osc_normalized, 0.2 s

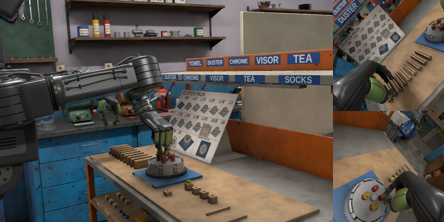R 499 -67 112, 0 1 -100, 36 -93 -1, 0, tips 15 36 124, 17 55 125, 7 45 63, -10 43 56, -22 41 51. L 447 284 171, -2 -1 -100, -97 25 2, 21, tips 15 -29 125, 24 -65 126, 6 -64 125, -10 -41 66, -21 -39 59. Base. Camera -30 -1052 398, 48 87 -14, 87 -49 -5

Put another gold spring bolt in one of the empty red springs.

[-0.003, -0.005, 0.000, -0.014, -0.002, -0.626, 0.99, 0.000, 0.000, 0.000, 0.000, 0.000, 0.000, 0.000, 0.000, 0.000, 0.000, 0.000, 0.000, 0.000, 0.000, 0.000, 0.000, 0.000, 0.000, 0.000, 0.000, 0.000, 0.56, 0.000, 0.000, 0.000, 0.000, 0.000, 0.000, 0.000, 0.000, 0.000, 0.000, 0.000, 0.000, 0.000, 0.000, 0.000, 0.000, 0.000, 0.000]
